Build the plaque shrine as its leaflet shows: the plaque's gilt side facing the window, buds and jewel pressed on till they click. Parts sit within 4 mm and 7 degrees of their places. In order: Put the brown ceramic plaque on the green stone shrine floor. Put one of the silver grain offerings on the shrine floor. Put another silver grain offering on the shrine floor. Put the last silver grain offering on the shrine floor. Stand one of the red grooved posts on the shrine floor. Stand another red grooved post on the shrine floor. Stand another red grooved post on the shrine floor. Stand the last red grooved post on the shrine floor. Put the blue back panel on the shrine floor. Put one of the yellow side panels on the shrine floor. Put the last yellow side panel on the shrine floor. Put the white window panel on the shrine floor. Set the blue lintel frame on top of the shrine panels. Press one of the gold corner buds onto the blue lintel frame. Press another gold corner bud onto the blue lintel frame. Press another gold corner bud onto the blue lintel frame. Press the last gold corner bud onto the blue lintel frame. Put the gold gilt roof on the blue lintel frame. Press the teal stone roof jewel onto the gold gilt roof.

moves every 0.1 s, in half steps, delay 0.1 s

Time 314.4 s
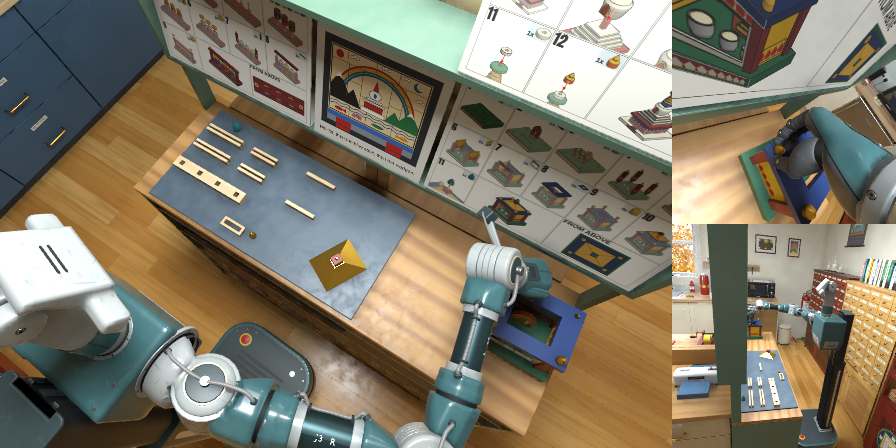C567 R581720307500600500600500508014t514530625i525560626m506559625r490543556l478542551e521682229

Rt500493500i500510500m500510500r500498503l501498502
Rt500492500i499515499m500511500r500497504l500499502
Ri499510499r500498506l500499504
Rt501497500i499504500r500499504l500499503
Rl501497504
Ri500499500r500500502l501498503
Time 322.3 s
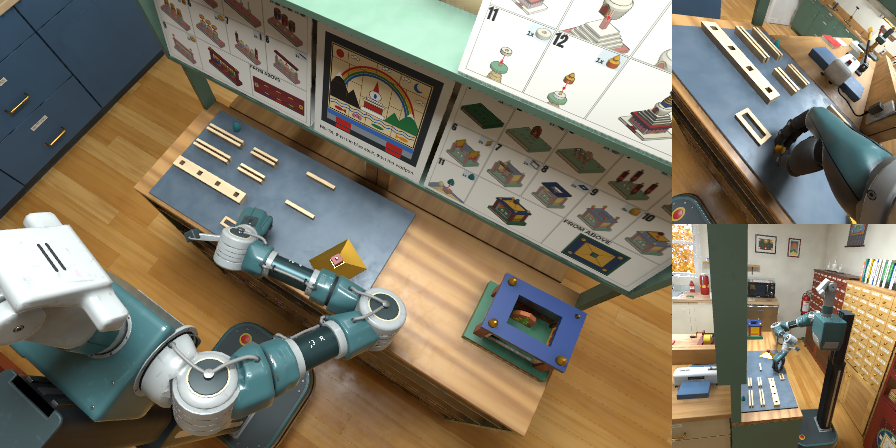C567 R433750349490599502518500598011t515534625i524560626m506560625r490540561l479540555e508713287

R529464492500502500500
R549464486500506500500i499495498r499501498l500501499
R564466481500510500500
R587466475499516499500m500496498e543456422
R602464470499522499500t502509498l500500499e544452404
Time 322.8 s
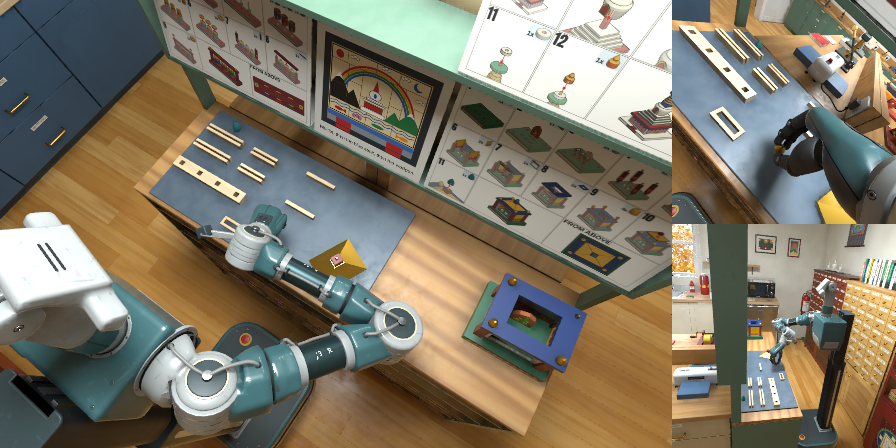C567 R445741346490599503524500597010t515534625i524559626m506560625r490542558l478541553e514706280

R619464466500526500500e537448384
R625468463500528500500e528448376
R628470463501530499500e517448376
R628470463500532497500r500501499
R629470462499532499500t501510497
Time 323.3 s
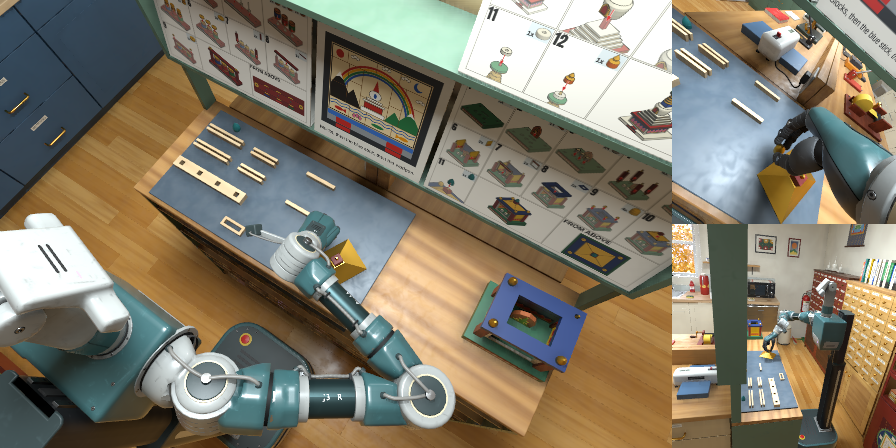C567 R478733337491599505547500589010t516534625i525559626m506559625r490542558l478541552e523693251

R627470460500534500500
R627470458500536500500
R626470456500536500500
R626468456499536499500
R626468453500538497500
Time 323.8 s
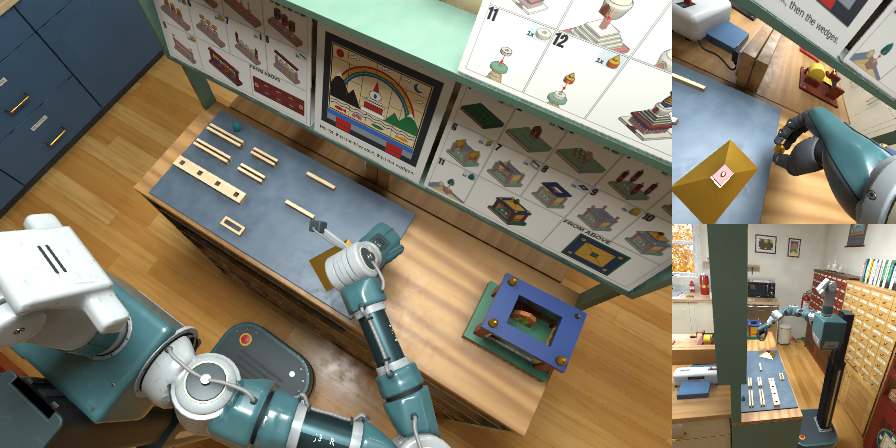C567 R512725327492599507572500570010t516535625i525559626m506560625r490543557l478541552e520683228

R624470449500538497500i498494498l500501499
R623470448501538499500r500501499
R621470446500538500500
R621468444499536499500
R620468442499534499500
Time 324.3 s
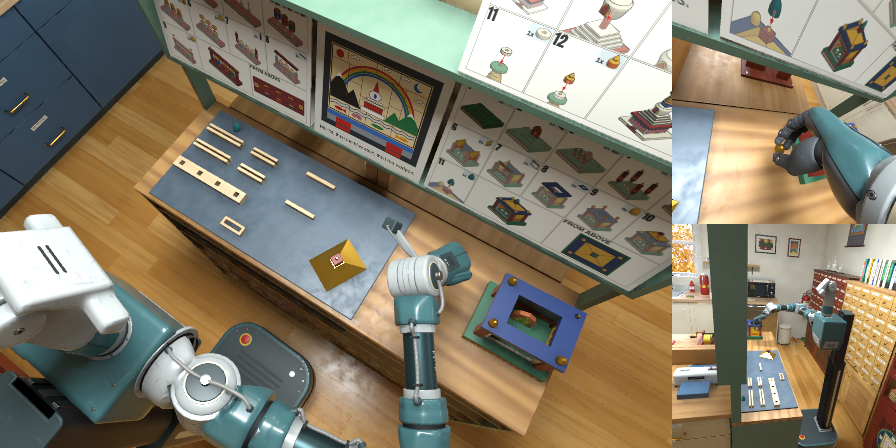C567 R545718314495599509591500542010t516535625i524559626m506560625r490543556l478542551e516678217

R620468439500534497500
R618468438501534499500
R618468438500532497500
R617472440499530499500e510498518
R614476442499528499500e515498525
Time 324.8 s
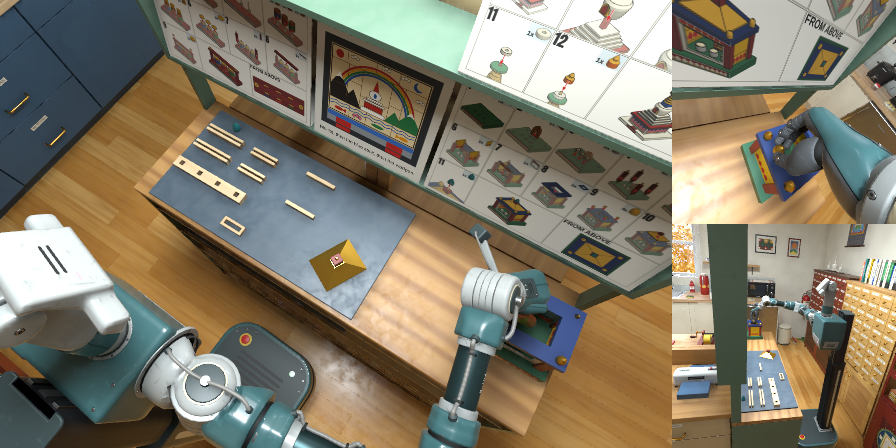C567 R577710299499599510599500514010t516535625i524559626m506560625r490543556l478542551e516677216

R607484450500524497500
R598494460500520497500
R583506470500514497500
R566514482500510497500
R548520493500506497500
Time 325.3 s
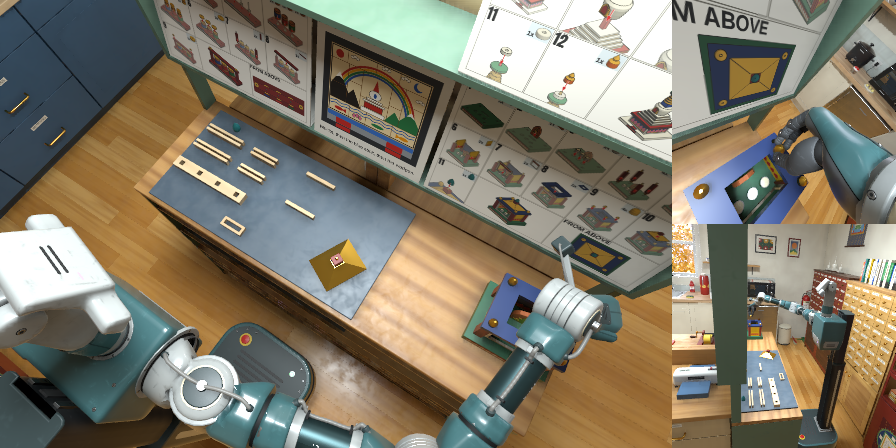C567 R603709288500599510600500496010t516535625i524559626m506560625r490543556l478542551e520678225

R533524500
R519524506
R510522507
R503516506
R500510503
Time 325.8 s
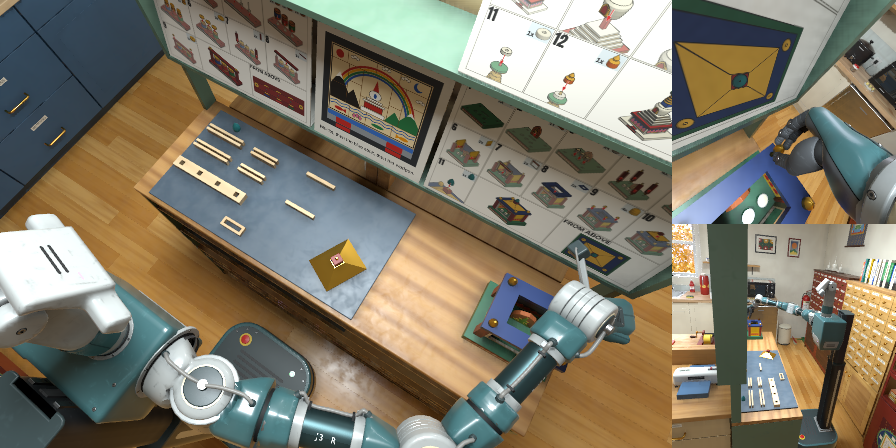C567 R611715288501599510600499494010t516535625i524559626m506560625r490543556l478542551e522680231

R497504500
hold
R496500499t500509497m500495498
hold
hold
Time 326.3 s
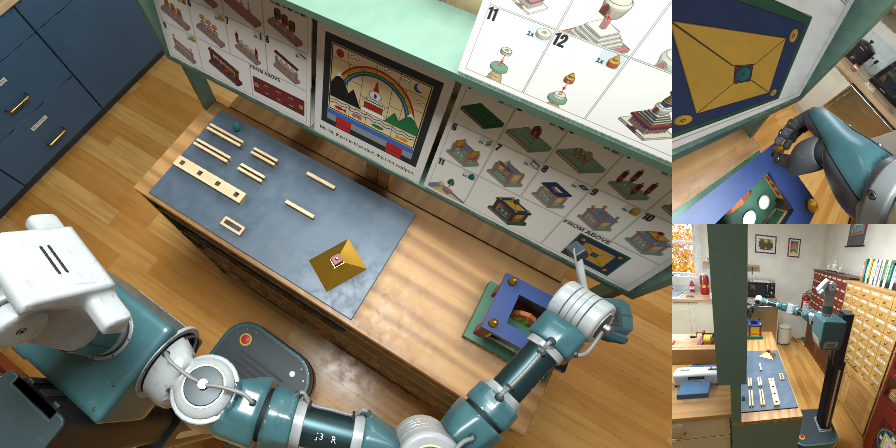C567 R611716288501599510600499494009t515535625i524559626m506560625r490543556l478542551e522680231

hold
hold
hold
R494496500
hold
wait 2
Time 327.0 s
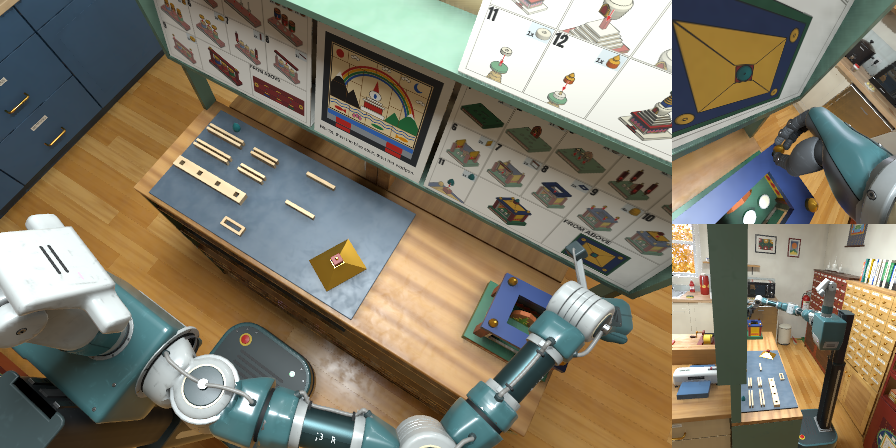C567 R611716288501599510600499494009t515535625i524559625m506560625r490543556l478542551e522680231

R496498499
R493500499
R491502497
R493502499
R494502500
R496504502
R497506500
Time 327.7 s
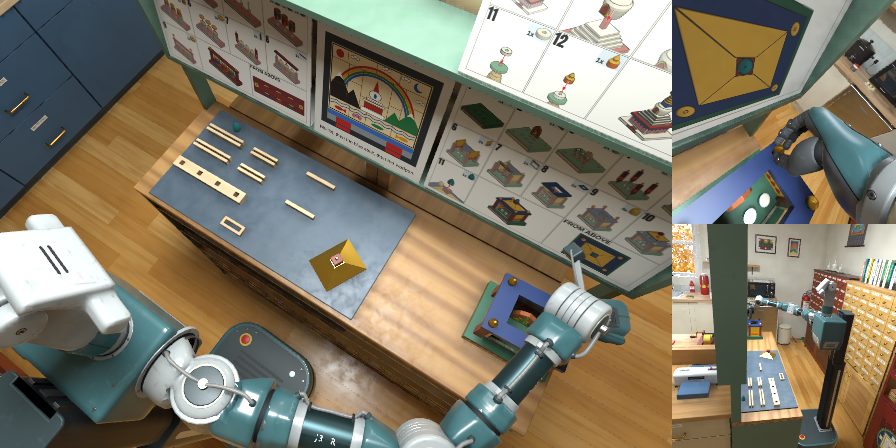C567 R610717288501599510600499494009t515535625i524559625m506560625r490543556l478542551e521680230

R497506500
R496506499
R496508499
R496508499
R497508500
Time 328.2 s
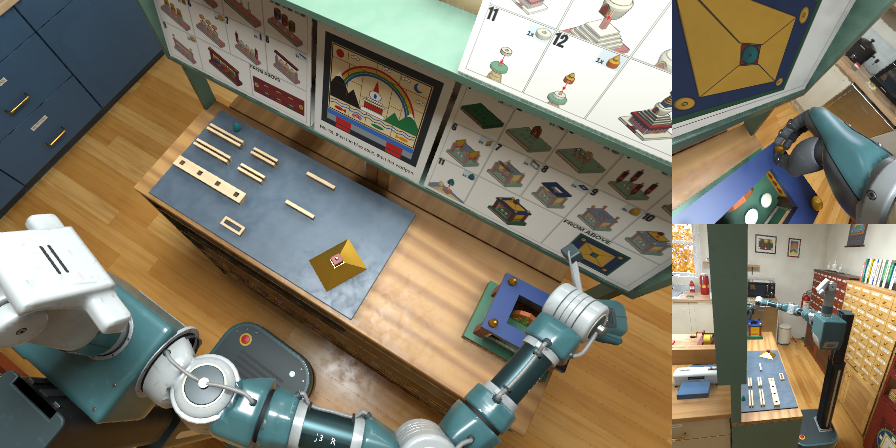C567 R610719288501599510600499494009t515535625i524559625m506560625r490543556l478542551e521681230

R497496500
hold
hold
R496498499
hold
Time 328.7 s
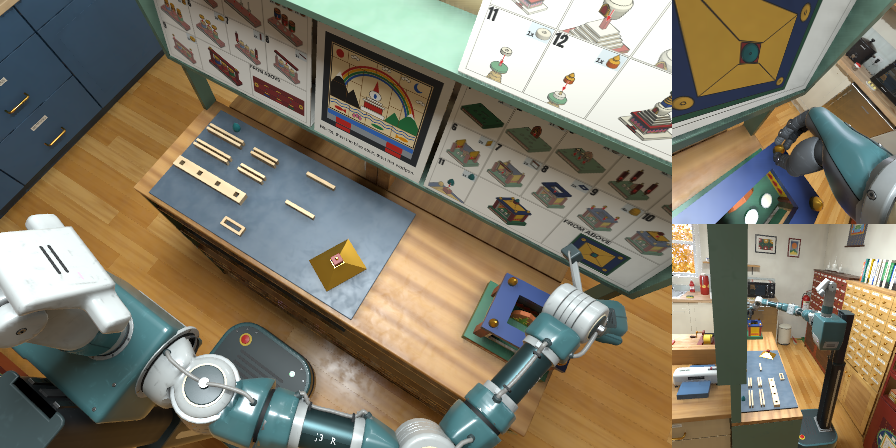C567 R610719288501599510600499494009t515535624i524559625m506559625r490543556l478542551e521681230

hold
Rt500505499i500497499m500497499
Rt500501500i500499500m500499500
Rt500499500i500501500m500501500
Rt500499500i500502500m500502500
Rt500498500i500503500m500503500
Rt500497500i500503500m500503500
Rt500492500i499508500m500508500r500499502l500499501
Rt500492500r500497504l501497503
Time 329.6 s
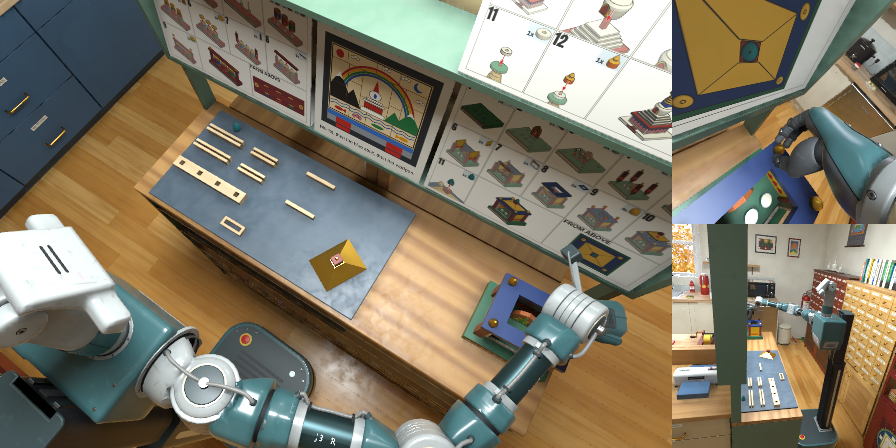C567 R610719288501599510600499494016t515531625i524563626m506563625r490543556l478542551e521681230

Rr500499503l500499503
Ri500502500r500499506l501499505
Rr500499505l501499504
Rr500499505l501499504
R497490500r500499503
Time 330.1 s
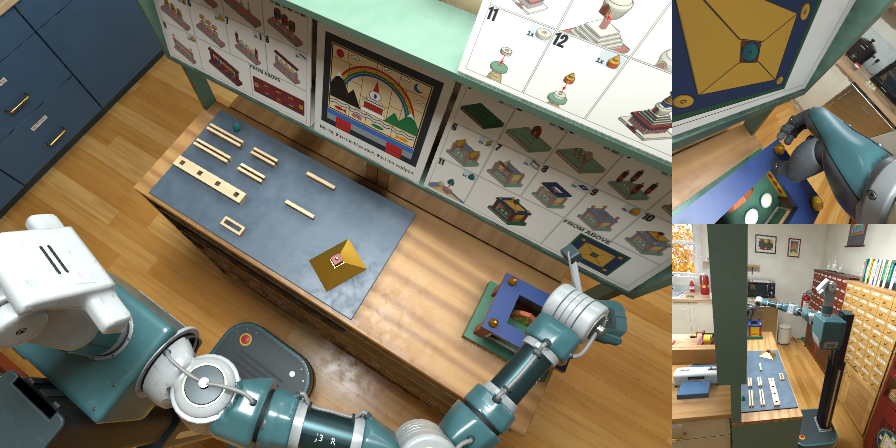C567 R610719288501599510600499494030t515524625i523569626m506569625r490541564l479539557e521681230

R496478499r500500502l500500502
R489468500
R475466504
R458470507500496500500
R438480511499486501500
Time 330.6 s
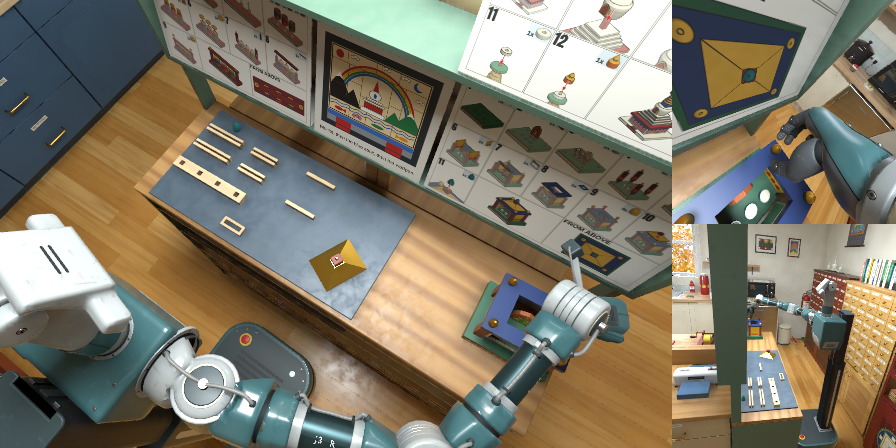C567 R607713289502599510600499494030t515524625i523569626m506569625r490540566l478539560e521680229

R423490512499476501500
R409496516499466501500
R400502519499458501500
R395506519497452500500
R396510520499448499500
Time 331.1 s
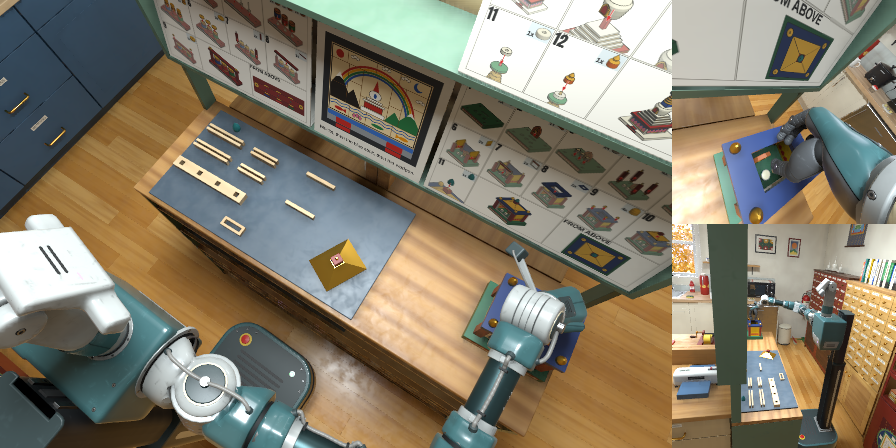C567 R586712293499600509598499521030t515524625i523569626m506570625r490540566l478539560e516677216

R399510520499446501500
R404512520499446501500
R409512521499448499500
R412512524499448499500
R413510526499448499500
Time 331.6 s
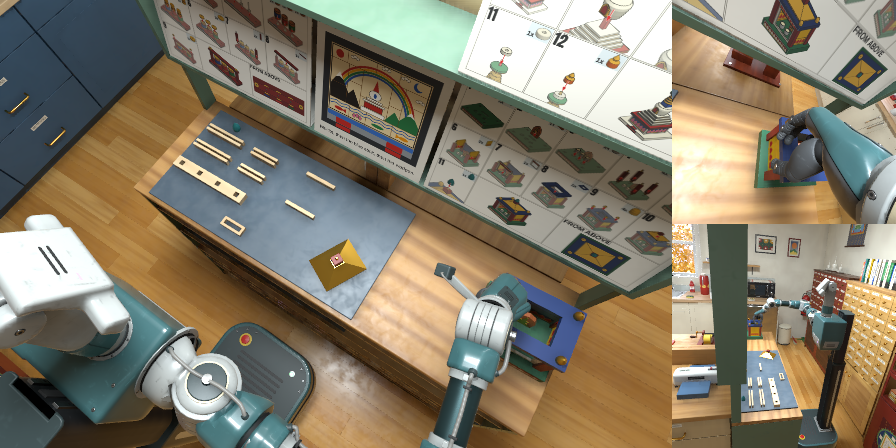C567 R561715297497600505578499563030t515524625i523569626m506570625r490540566l478539560e510672205

R415510527499448499500
R416512525499448499500
R416512528499448499500
R417512530500448500500
R416510534500448500500
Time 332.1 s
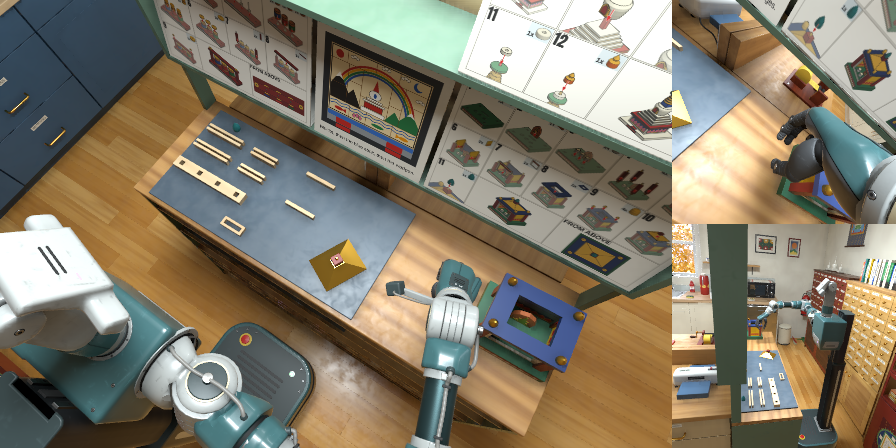C567 R540718304497600501541500591030t515524625i523569626m506570625r490540566l478539560e508671202

R416510534499448499500
R413512537500448497500
R414512540500448497500
R412514541500448497500
R409514544501450499500
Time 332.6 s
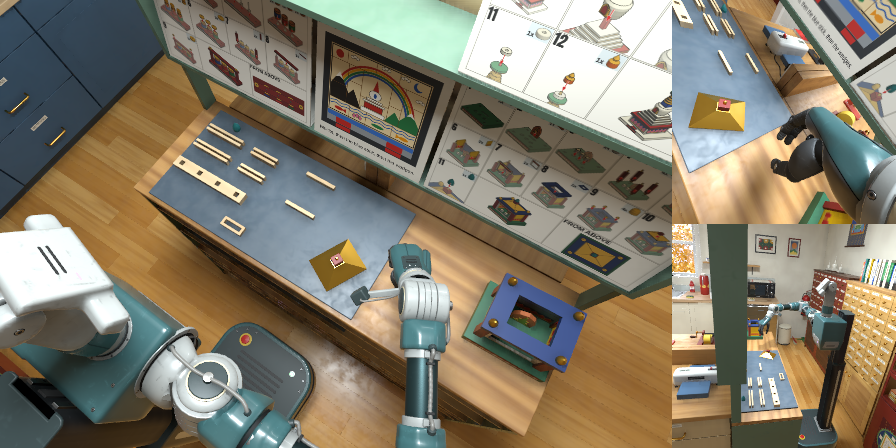C567 R518722313498600499495500600030t515524625i523569626m506570625r490540566l478539560e512674208

R409518544500452500500e530522550
R412518544501456499500
R419520542501462499500
R429524535500470500500
R443524529500478500500
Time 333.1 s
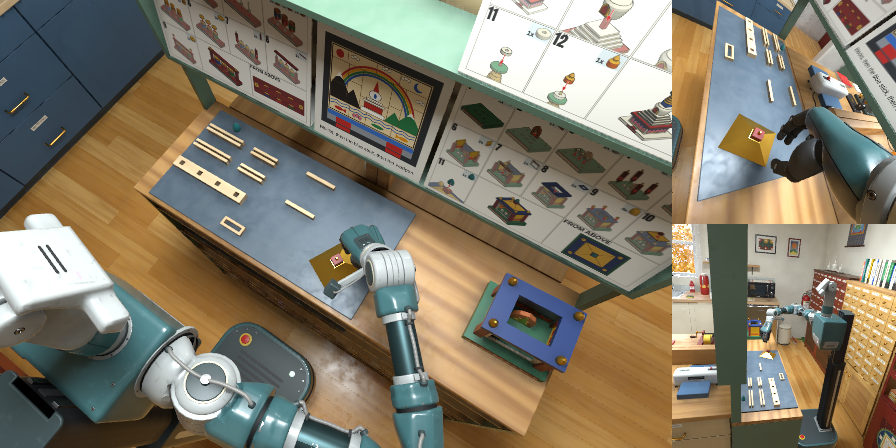C567 R497727324500600499457500590030t515524625i523569626m506570625r490540566l478539560e518681222

R457522520501488499500
R468522514
R479522508
R486522506500500500500
R492516503
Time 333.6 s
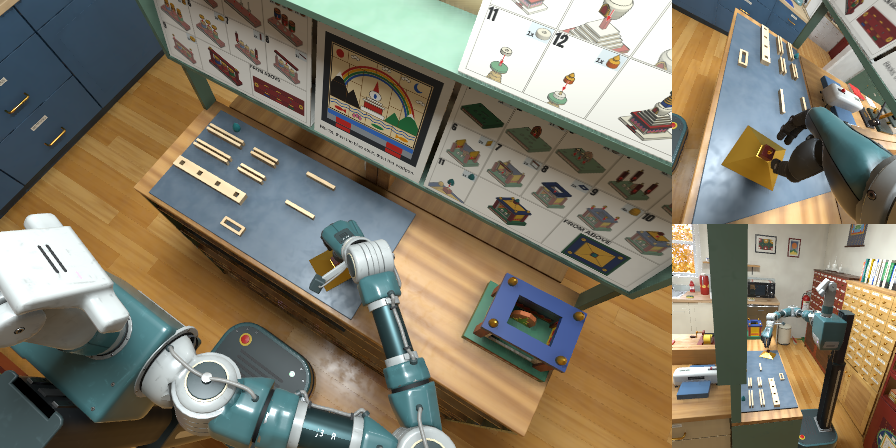C567 R488733328500600500450500587030t515524625i523569626m506570625r490540566l478539560e521685230

R497510500
R499504499
R499502499
R497500500
hold
hold
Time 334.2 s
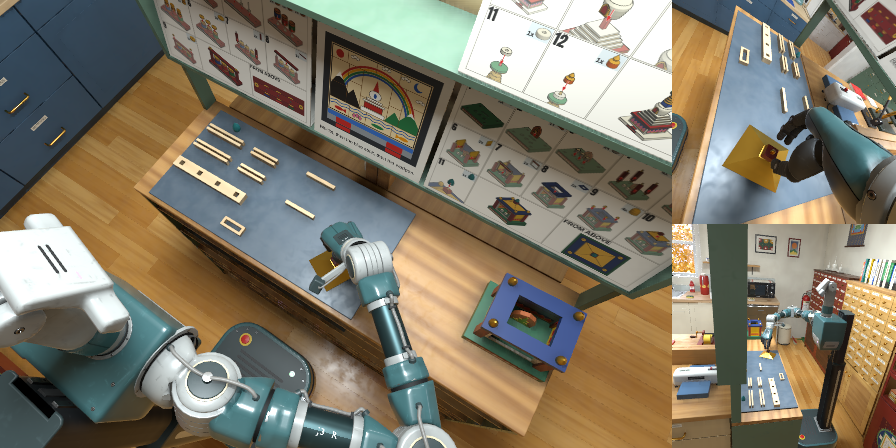C567 R488735329500600500450500587030t515524625i523569626m506570625r490540566l478539560e521686230

R494516497t500496500i500504500m500504500
R493532496
R493538496
R496532499
R497520500
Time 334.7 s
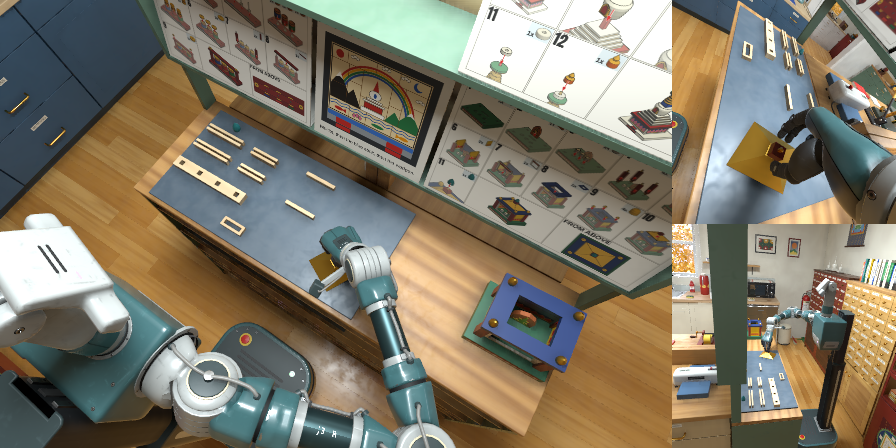C567 R487741328500600500450500587038t515521625i524573626m506573625r490540566l478539560e520687230

R497512500
R496506499
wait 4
R497500500
R500500500
hold
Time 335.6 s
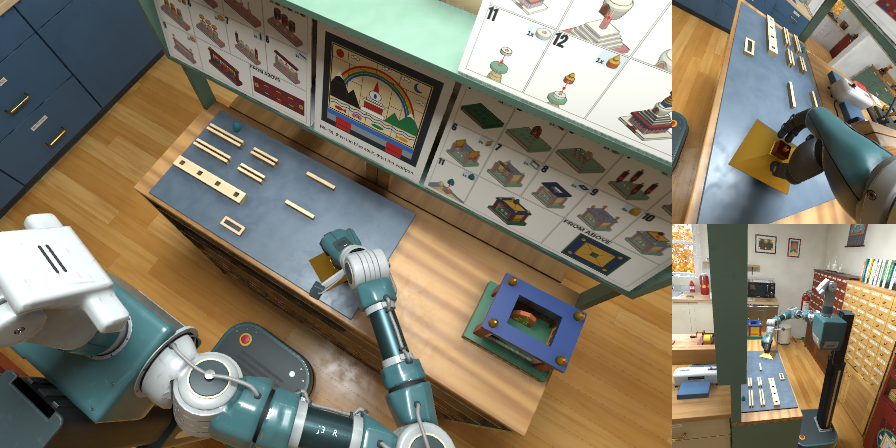C567 R487744328500600500450500587038t515520625i524573626m506573625r490540566l478539560e520688230

R497500500
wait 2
Rt500505500i500496500m500497500
Rt500508500i500494500m500495500
Ri500494500m500495500
Rt500507500i500494500m500495500
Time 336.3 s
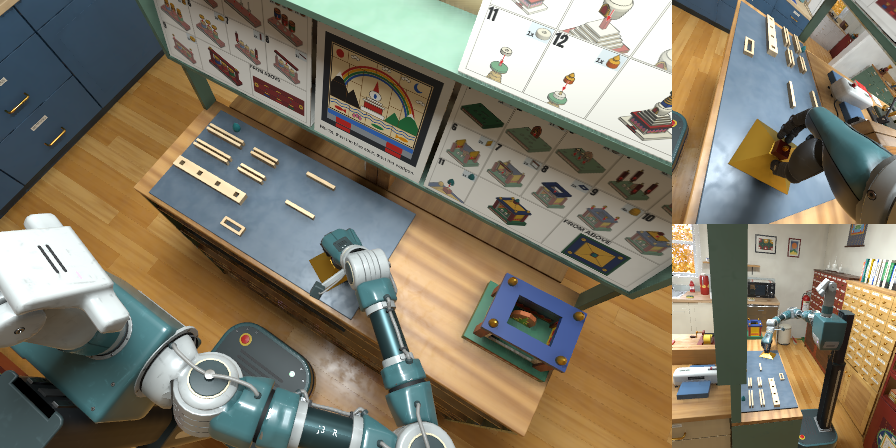C567 R488744328500600500450500587032t515524625i524570626m506571625r490540566l478539560e520689230

Rt500506500i500494500m500495500
Ri500494500m500495500
Rt500500499i500499500m500495500
Rt500504499i500497499m500499500
Rt501509498i499495499m500498499r500500499l501500499
Rt501514497i499494498m500497498r500500497l501500497
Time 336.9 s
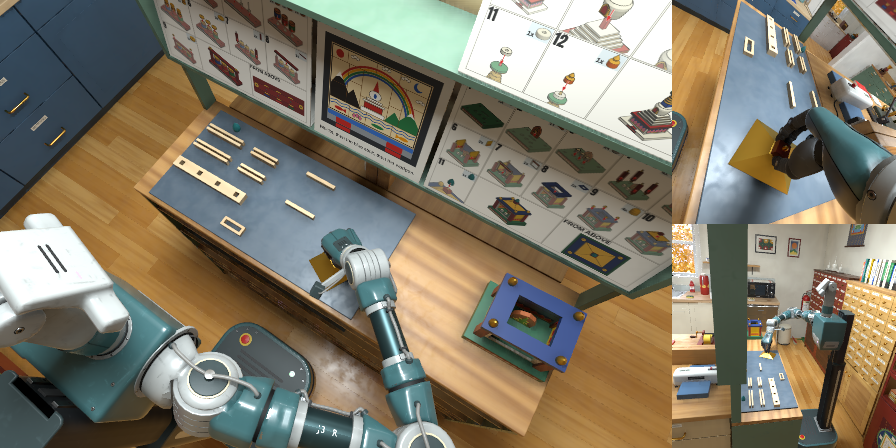C567 R488744328500600500450500587020t515529625i524563626m506564626r490540566l478539560e520689230

Rt501515496i499493498m500495498
Rr500500497
Rt501513496r500500497l501500497
hold
hold
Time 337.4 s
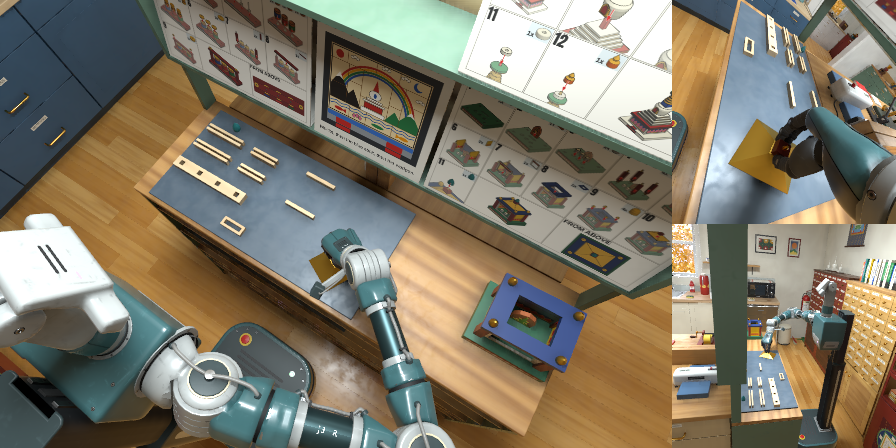C567 R488744328500600500450500587018t515531625i524563626m507564625r490540562l479539556e520689230

R499486499r500500497l500500498
R501472499
R510462498
R521458495500502500500t502512497r500501498l500501498
R539456490500508500500
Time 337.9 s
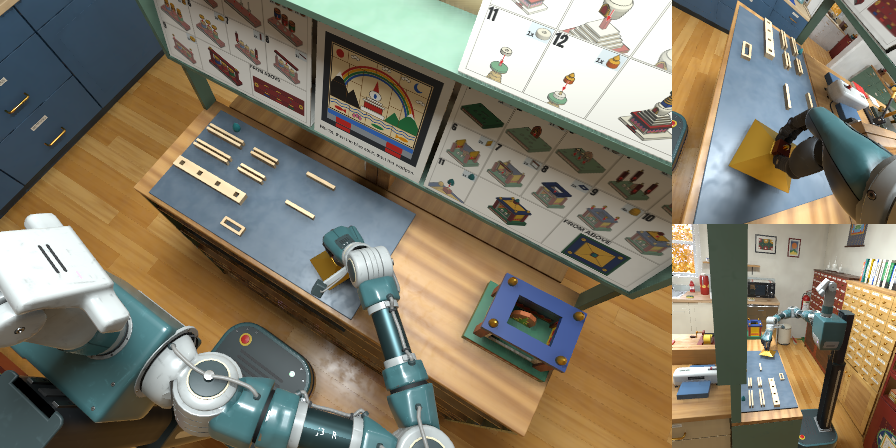C567 R489739328500600500450500587018t514531624i524563626m507564625r490540559l479539553e520687229

R555454485500512500500
R574452482500520500500r500501499l500501499
R590450477500526500500
R605448475500532500500
R614448472499536499500t503513497r499501499l500501500
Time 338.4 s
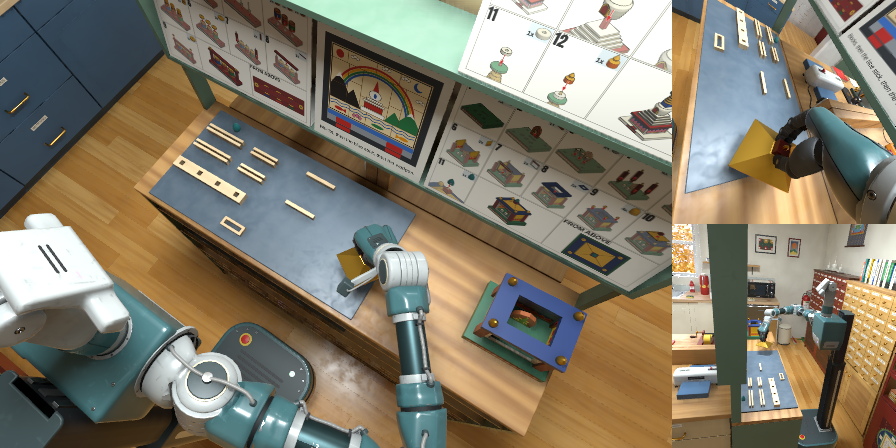C567 R508727324500600500465500594018t514531625i524563626m507564625r490541557l478541551e518682222

R618446468499538499500
R618446465500540500500
R615446459500544500500
R613448455500544497500
R610446450500544497500
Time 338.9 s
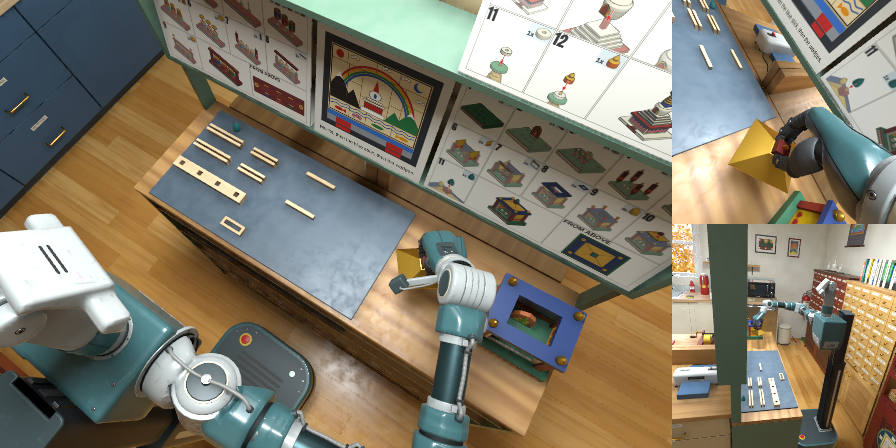C567 R539713315499600500501500600018t515531625i524564626m507564625r490542556l478542551e516677215

R609446445500544500500
R607446441500542500500
R603448437499538499500
R597454437499534499500
R589464440500530497500
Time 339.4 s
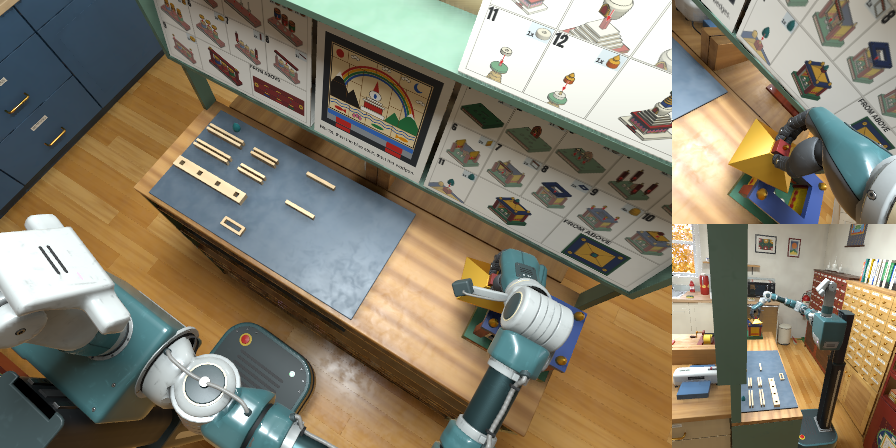C567 R568700300499600500537500593018t515531625i524564626m507564625r490542556l478542551e515675214

R575482449500522497500e506496508
R561498458499516499500e506498508
R546512469499510499500e506500505
R533524476499506499500
R521530484
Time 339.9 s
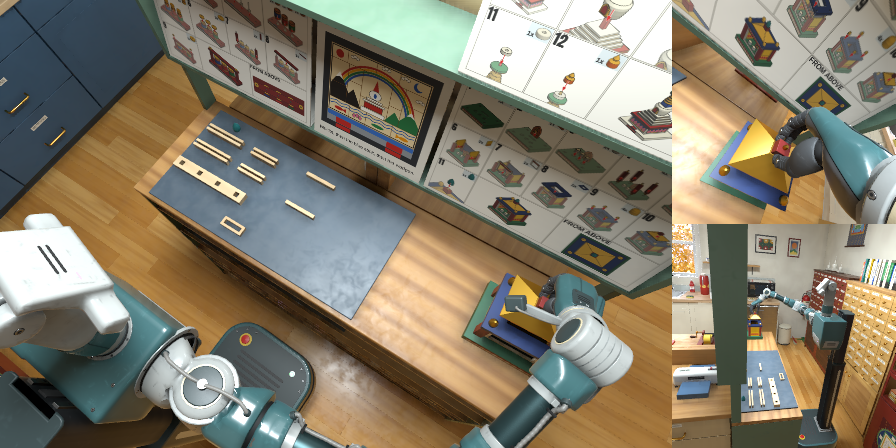C567 R586699289500600500551500586018t515531625i524564626m507564625r490542556l478542551e516675216

R512536490
R504536493
R501532496501502499500
R499522499
R497512500
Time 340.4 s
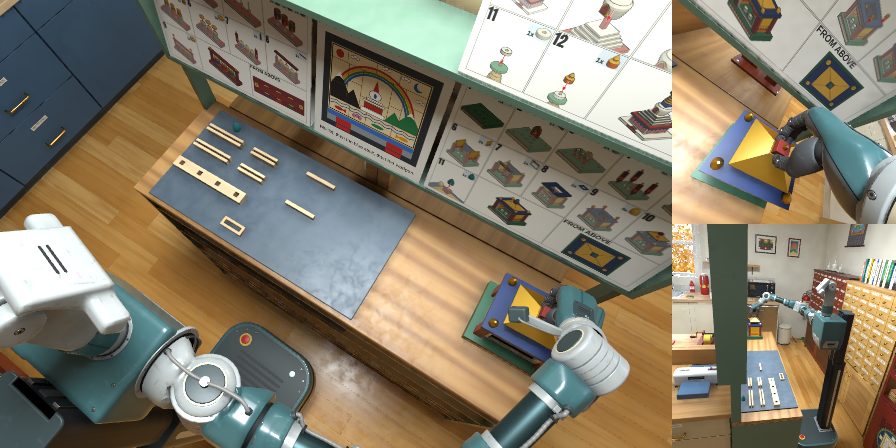C567 R589708287500600500553500585018t515531625i524564626m507564625r490542556l478542551e516676215

R494504500
hold
R497498500
R497498500
hold
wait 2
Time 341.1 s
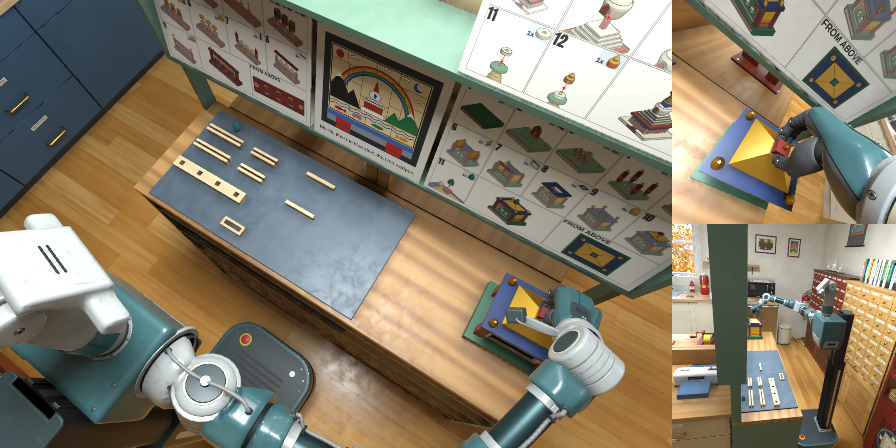C567 R589710287500600500553500585018t515531625i524564626m507564625r490542556l478542551e515676214

hold
R496498499500500494500
R493500499501500490500
R493502499
R494500500501502496500
R497500500
R497500500
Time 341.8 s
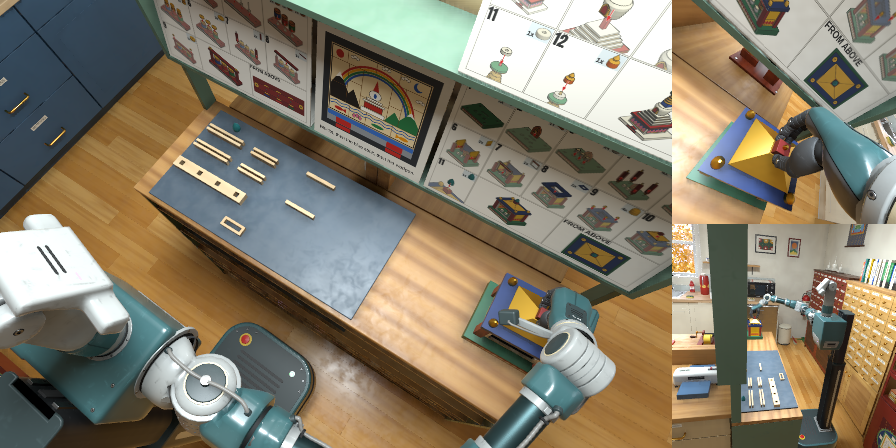C567 R588710287505600501553497585018t515531625i524564626m507564625r490542556l478542551e514675212

hold
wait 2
R496498499
R496502502
R496504502499498499500
R497504500
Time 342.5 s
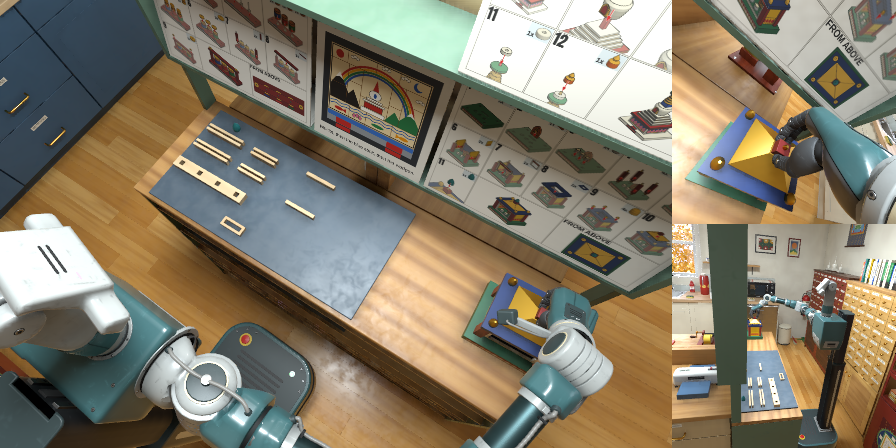C567 R589711287505600501553496585018t515531625i524564626m507564625r490542556l478542551e514675212

R496504499500500500500
R496506499
R496506499
R497506500
R497504500
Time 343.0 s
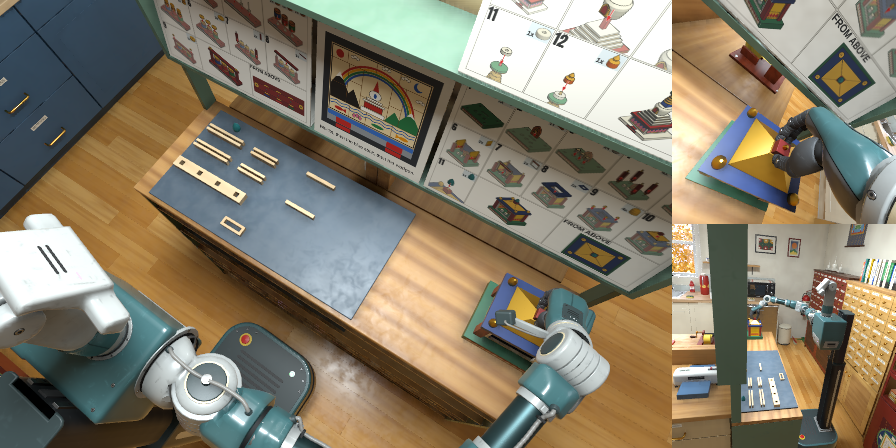C567 R589713287505600501553497585018t515531625i524564626m507564625r490542556l478542551e514675211

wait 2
Rt501506498i499496499m499497499
Rt501500500i500500501m500499500
Rt500499500i500501500m500501500
Rt500499500i500502500m500502500
Rt500498500i500502499m500503500
Rt500497500i500503500m500503500
Rt500490500i500507500m500508500r500500503l501498502
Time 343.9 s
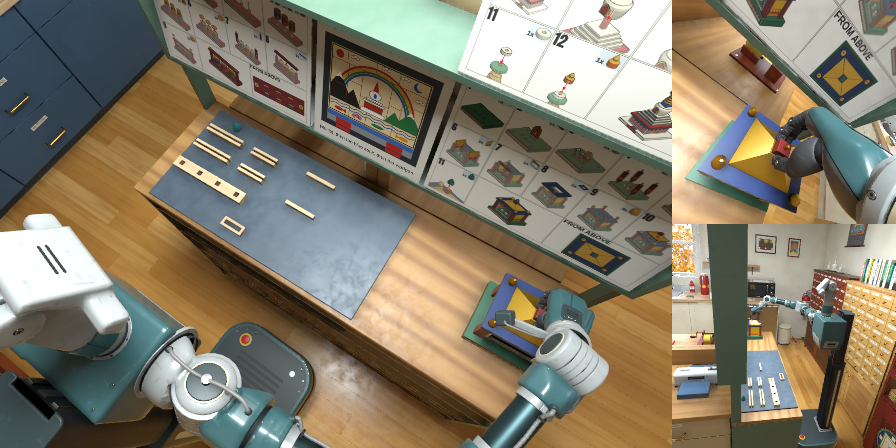C567 R589714287505600501553497585022t515529625i524566626m507566625r490542556l478542551e514675212

Rt500488499i500507500m500508500r500499504l501497503
Rt500492499m500504500r501497505l500498505
Rt500498500r500499505l500499503
Rt500501500r500499504l500500502
Rt500502500r500501503l501500502
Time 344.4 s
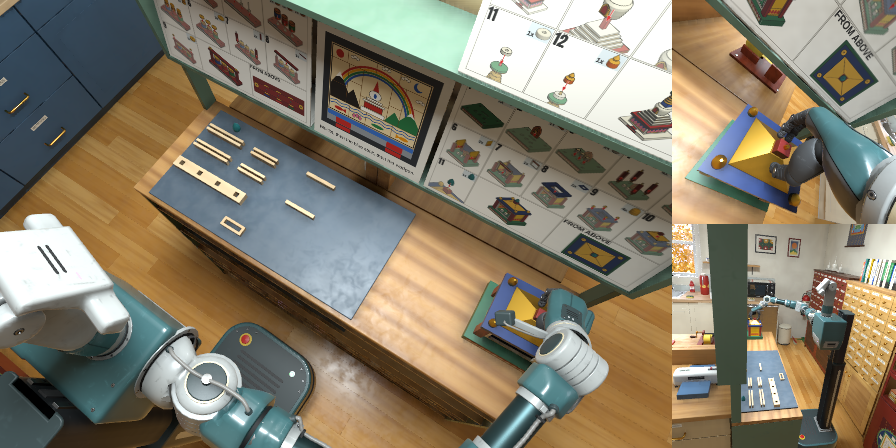C567 R589714287505600501553497585040t515518624i524573626m507574625r490540562l478539556e514675211

R497490500r500500502
R497476500r500500502
R487466505l500500502
R475466512
R460474523500498500500
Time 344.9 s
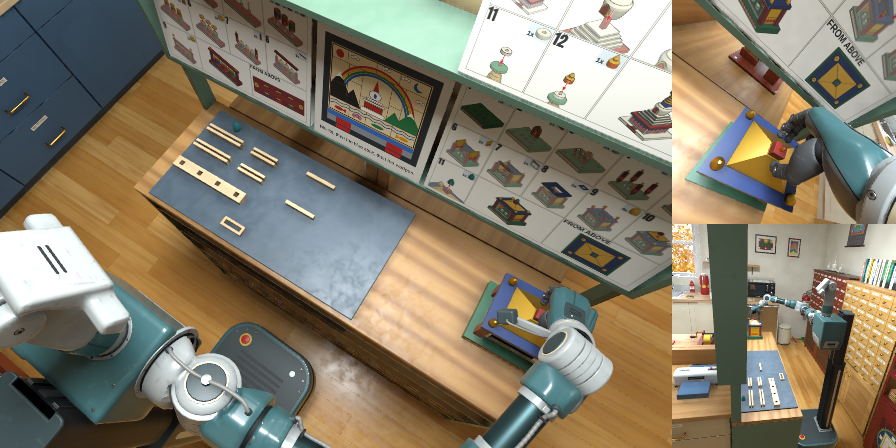C567 R588710287505600501553497585038t515520624i524573626m507573625r490540565l479539558e514675212

R445482536500496500500l500500501
R425494548499492499500
R409502560500488497500
R393510567500486497500
R385516573501484499500
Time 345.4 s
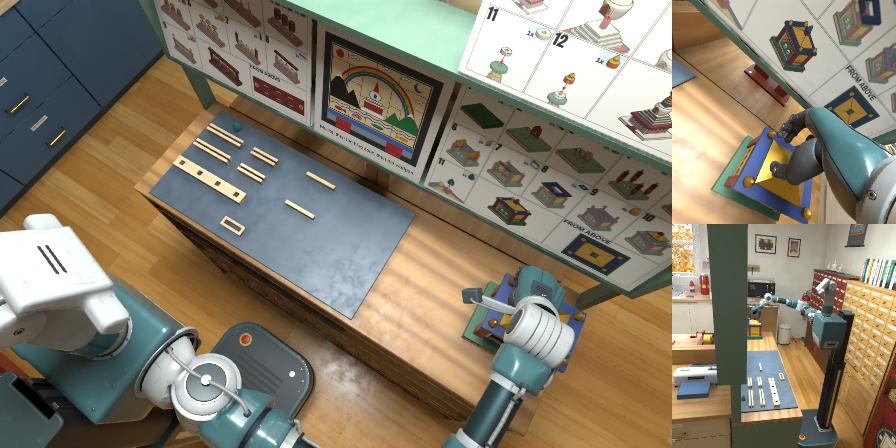C567 R573707297507600500548496587038t515520624i524573626m507573625r490540566l478539559e513674209

R378520578500482500500
R377522579500480497500
R378522578500478497500
R378524578500478497500
R379522579500478497500e526518552
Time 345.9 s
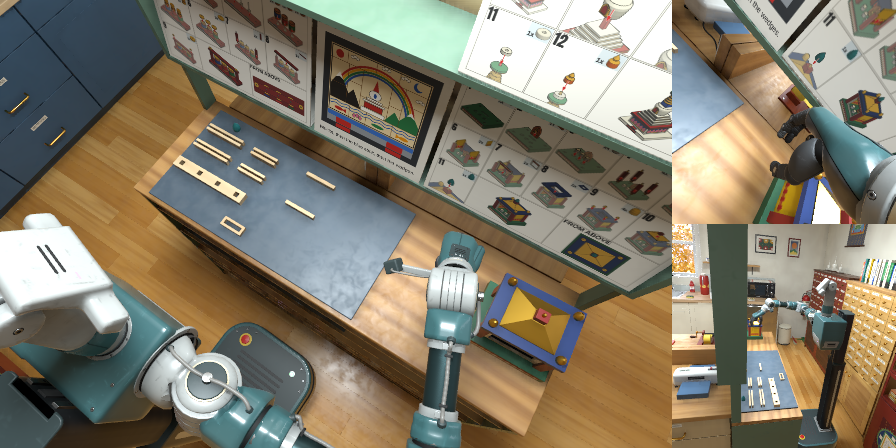C567 R542712317509600502533495594038t515520624i524573626m507573625r490540566l478539559e515676213

R380522582500476497500e529518563
R381522583503476497500
R382524582503476497500
R382522582500474497500
R383522585500474497500
